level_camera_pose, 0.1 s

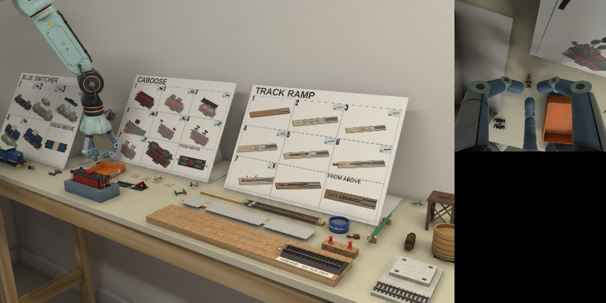R -422 427 1364, -2 100 9, 64 9 -77, 25, tips 0 -20 133, 18 10 133, -18 10 133. Base. Camera 451, -1 29 96, 100 2 0
R395607591498600509564509423025t500500500i500500500m500500500 B500500500

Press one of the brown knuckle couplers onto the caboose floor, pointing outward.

R394609592498599511564509424024
